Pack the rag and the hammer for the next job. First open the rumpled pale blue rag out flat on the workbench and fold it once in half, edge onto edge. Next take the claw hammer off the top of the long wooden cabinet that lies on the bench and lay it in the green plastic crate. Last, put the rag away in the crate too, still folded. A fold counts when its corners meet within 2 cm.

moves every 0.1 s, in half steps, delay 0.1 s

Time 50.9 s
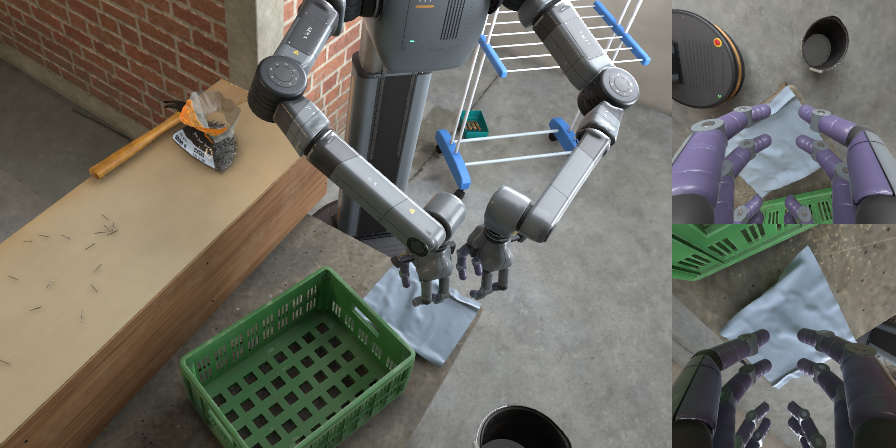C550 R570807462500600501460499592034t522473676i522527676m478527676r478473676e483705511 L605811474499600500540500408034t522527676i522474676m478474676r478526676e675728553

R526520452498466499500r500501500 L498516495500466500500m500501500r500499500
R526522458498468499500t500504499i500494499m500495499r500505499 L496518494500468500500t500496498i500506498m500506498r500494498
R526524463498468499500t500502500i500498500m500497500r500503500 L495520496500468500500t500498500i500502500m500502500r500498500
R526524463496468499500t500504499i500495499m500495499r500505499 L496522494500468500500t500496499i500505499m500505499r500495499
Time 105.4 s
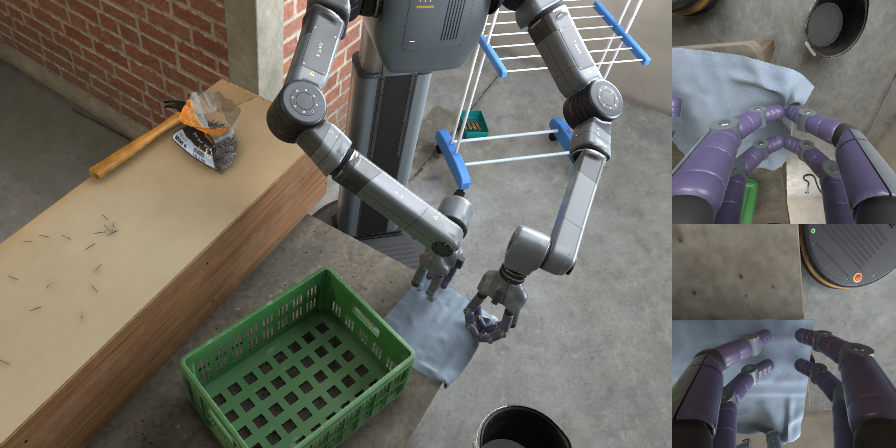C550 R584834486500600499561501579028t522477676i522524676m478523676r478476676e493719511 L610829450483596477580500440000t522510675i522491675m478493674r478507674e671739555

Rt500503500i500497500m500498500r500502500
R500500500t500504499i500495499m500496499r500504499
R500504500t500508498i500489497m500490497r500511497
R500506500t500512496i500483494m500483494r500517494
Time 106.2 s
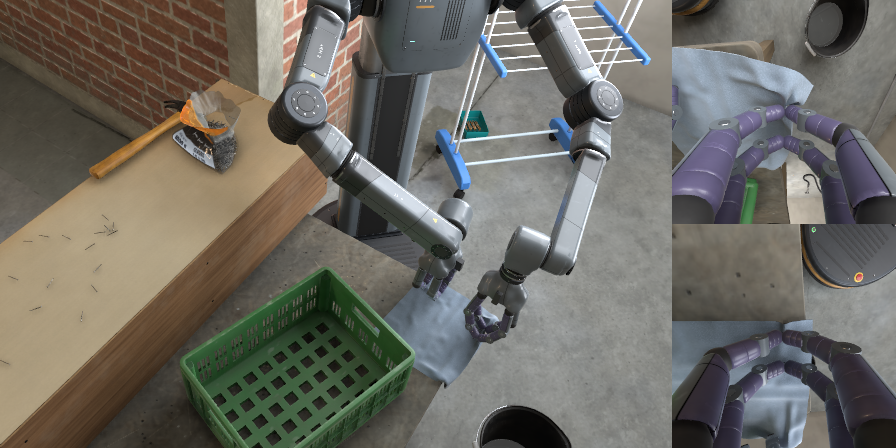C550 R584835486500600499561501579000t522490672i522508672m478509672r478491672e494720511 L610829450483596477580500440000t522510675i522491675m478493674r478507674e671739555

Rt500497502i500504502m500503502r500497502
Rt500496502i500504502m500504502r500496502
Ri500504502
R499508502t500496502i500504502m500505502r500495502
Rt500497503i500503503m500503503r500497503
Rt500498502i500500501m500500501r500501501
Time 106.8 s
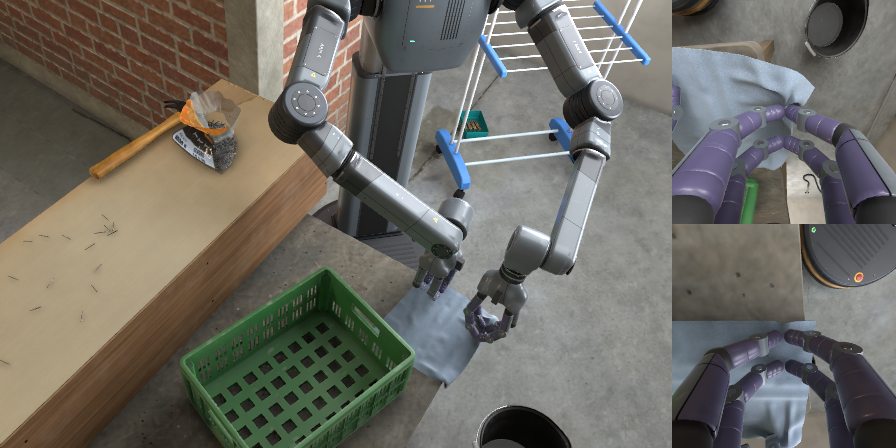C550 R584835486500600499561501579002t522489673i522510673m478510673r478490673e494720511 L610829450483596477580500440000t522510675i522491675m478493674r478507674e671739555

R497508501t500503499i500492497m500492497r500508497
R497508501t500508497i500486494m500486494r500514494
hold
Rt500506498
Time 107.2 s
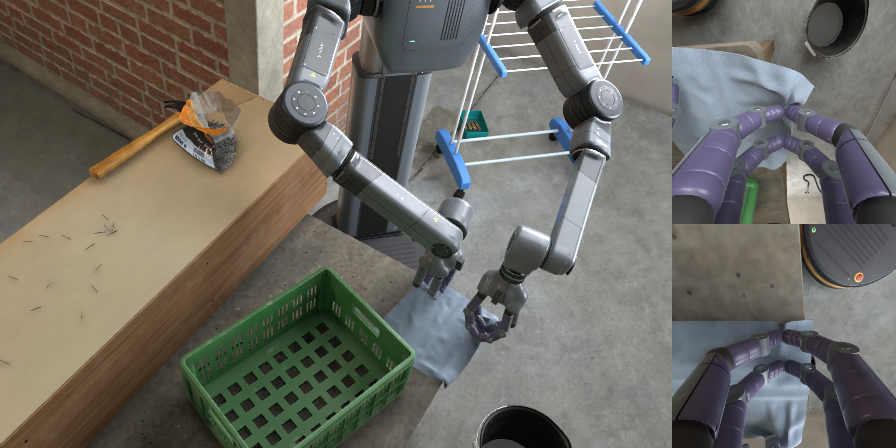C550 R584835486500600499561501579000t522492673i522505672m478507673r478493673e494720511 L610829450483596477580500440000t522510675i522491675m478493674r478507674e671739555

R499506502t500506498m500488495r500512495
Ri500490496
Rt500507498
Rt500507497i500489495
Rr500513494
Rt500507497m500487494
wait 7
R500500500
R498496499
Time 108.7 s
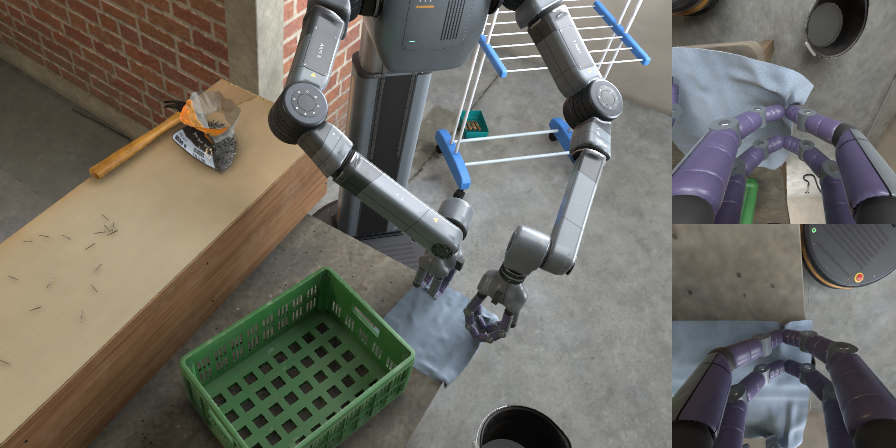C550 R584835486500600499561501579000t522492673i522506673m478507673r478493673e494720511 L610829450483596477580500440000t522510675i522491675m478493674r478507674e671739555

R498492499501502498500i500489495m500487495
Rt500504499i500494498m500492497r500507497
R500496500501500498500t500497501i500503501m500502500r500498500
Rt500492502i500510503m500509502r500491502
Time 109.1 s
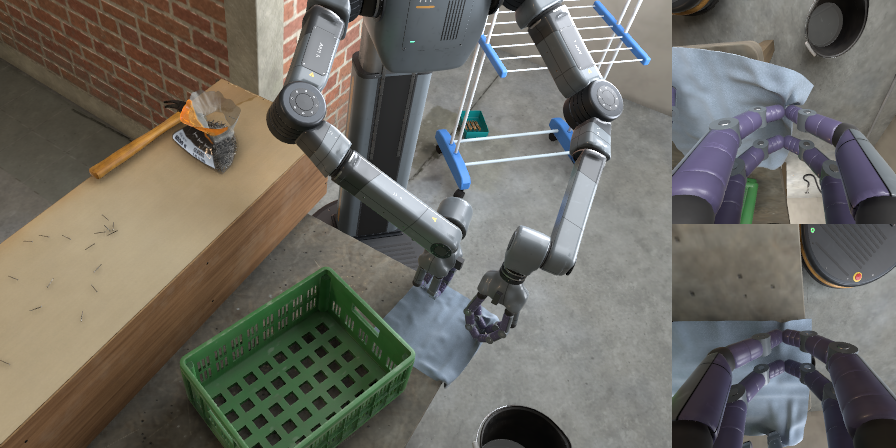C550 R583834486501600500562500578000t522491674i522506673m478507674r478493674e492719511 L610829450483596477580500440000t522510675i522491675m478493674r478507674e671739555

Ri500510502m500509502r500491502
Ri500508502
Rt500496501i500506501m500506501r500494501
Rt500492500i500509500m500509500r500491500
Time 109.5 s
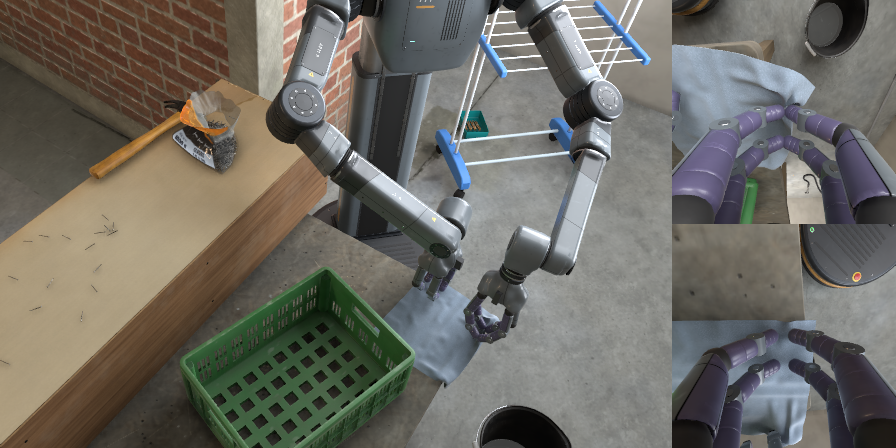C550 R583834486501600500562500579013t522484676i522516676m478516676r478484676e492719511 L610829450483596477580500440000t522510675i522491675m478493674r478507674e671739555

Rr500493500
Ri500505500m500505500
hold
hold
